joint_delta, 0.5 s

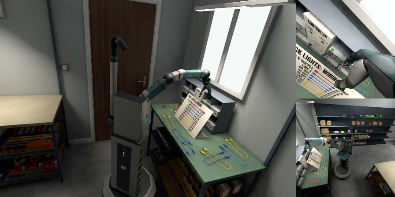R joints 51 39 49 72 0, 477 -490 340, -18 23 -96, 60 -74 -29, 63, tips 15 8 124, 21 86 126, 4 86 125. Torso joints 637. Base. Camera -1075 -506 918, 85 32 -41, 39 -92 10

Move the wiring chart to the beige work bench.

R489460651391500490t500504500i500496500m500497500 B500500500
